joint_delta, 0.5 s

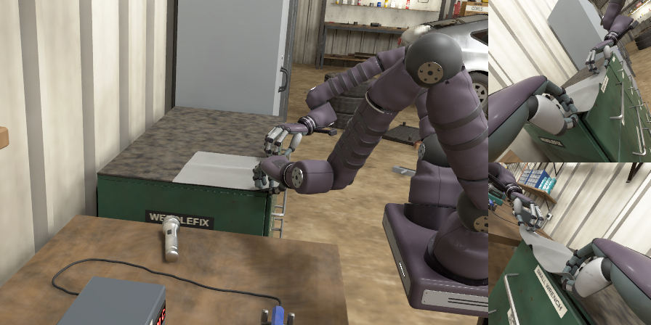R joints 85 25 58 109 49 48 -116, 516 -325 977, 37 45 -81, 61 55 58, 5, tips 16 40 138, 21 55 139, 4 65 140, -12 58 135, -27 61 120. L joints -11 25 4 138 -50 -42 7, 519 -59 977, 24 -53 -81, -46 68 -57, 8, tips 15 -39 139, 21 -55 140, 4 -69 140, -12 -57 136, -28 -55 121. Torso joints 514. Camera 483 1233 1482, 8 -94 -32, -99 -11 7

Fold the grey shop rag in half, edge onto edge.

R505494502502503505500495t499503499i500497499r500500500l500499500 L499494501502499503504492t501490497i499506498m500502500r500501500l500496500
